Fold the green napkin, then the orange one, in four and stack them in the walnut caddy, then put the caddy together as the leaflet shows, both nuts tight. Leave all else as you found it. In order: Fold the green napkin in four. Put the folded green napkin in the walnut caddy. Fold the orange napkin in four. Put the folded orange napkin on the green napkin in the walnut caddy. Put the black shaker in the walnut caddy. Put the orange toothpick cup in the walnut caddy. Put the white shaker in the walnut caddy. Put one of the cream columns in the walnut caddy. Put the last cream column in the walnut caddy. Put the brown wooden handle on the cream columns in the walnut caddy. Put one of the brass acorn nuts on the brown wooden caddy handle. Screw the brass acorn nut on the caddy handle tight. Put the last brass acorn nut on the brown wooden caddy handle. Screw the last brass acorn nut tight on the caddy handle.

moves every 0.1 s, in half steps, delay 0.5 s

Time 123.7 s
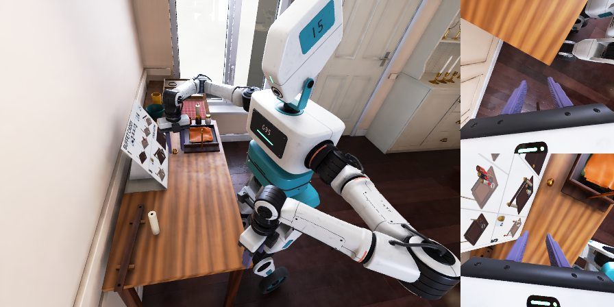C540 R451669449500600500590500543047e471615520 L531667328500600500569500573055e598597294

R486500374
R487500376
R487500376
R487500382
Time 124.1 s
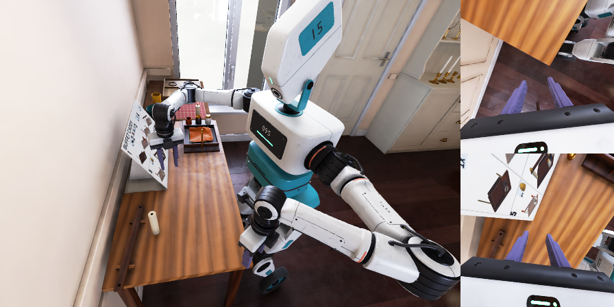C540 R448669421500600501590500543047e460617493 L531667328500600500569500573055e598597294

R489504397
R489514429
R492526460
R493520483
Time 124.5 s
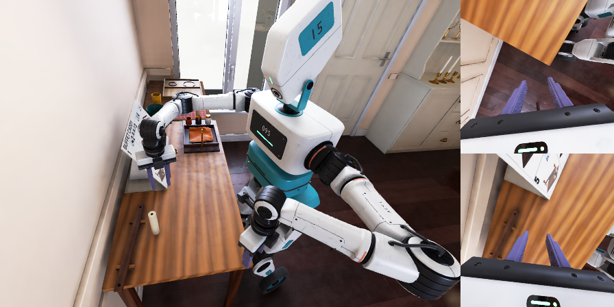C540 R446669394501600501590499543047e459615466 L531667328500600500569500573055e598597294

hold
hold
hold
hold
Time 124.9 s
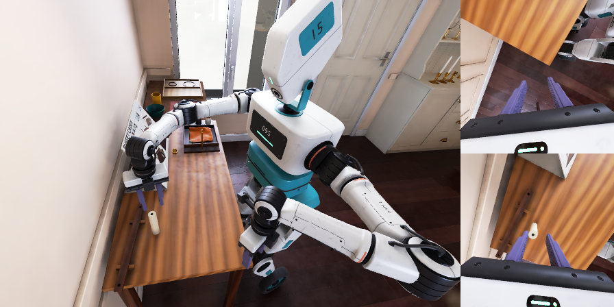C540 R444670372500600501590499543047e466613443 L531667328500600500569500573055e598597294

hold
R498516501
R496534501
R496548501
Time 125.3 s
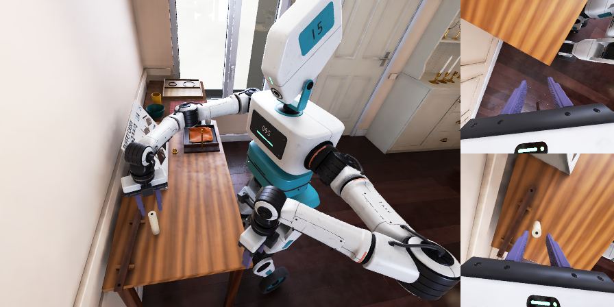C540 R444673370500600500590500543047e467613441 L531667328500600500569500573055e598597294

R497552499
R500556500
R500556500
R500548500
